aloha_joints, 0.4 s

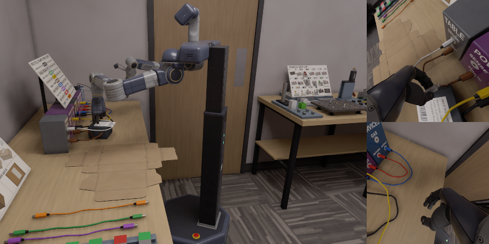R joints 27 75 -77 88 54 -104 129, 539 -119 180, 8 39 -92, 32 -88 -34, 24, tips 14 27 125, 24 66 125, 7 66 125, -10 40 66, -21 39 60. L joints 43 79 -89 80 73 -100 161, 524 258 127, 27 -33 -91, 50 -75 42, 10, tips 14 -32 125, 24 -58 126, 6 -58 126, -10 -43 56, -22 -42 51. Torso joints 650. Base. Camera -380 1504 667, 27 -90 -35, -95 -30 2
[0.756, 1.380, -1.551, 1.397, 1.274, -1.740, 2.810, 0.11, 0.014, -0.032, 0.125, 0.024, -0.058, 0.126, 0.006, -0.058, 0.126, -0.010, -0.043, 0.056, -0.022, -0.042, 0.051, 0.478, 1.310, -1.343, 1.541, 0.940, -1.818, 2.246, 0.25, 0.014, 0.027, 0.125, 0.024, 0.066, 0.125, 0.007, 0.066, 0.125, -0.010, 0.040, 0.066, -0.021, 0.039, 0.060, 0.650, 0.000, 0.000, 0.000]

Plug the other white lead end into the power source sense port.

[0.752, 1.380, -1.546, 1.367, 1.277, -1.738, 2.785, 0.00, 0.017, -0.057, 0.117, 0.022, -0.048, 0.122, 0.005, -0.047, 0.121, -0.010, -0.043, 0.056, -0.021, -0.041, 0.051, 0.478, 1.310, -1.343, 1.541, 0.940, -1.818, 2.246, 0.25, 0.015, 0.027, 0.125, 0.025, 0.066, 0.125, 0.007, 0.067, 0.125, -0.010, 0.040, 0.066, -0.021, 0.039, 0.060, 0.650, 0.000, 0.000, 0.000]
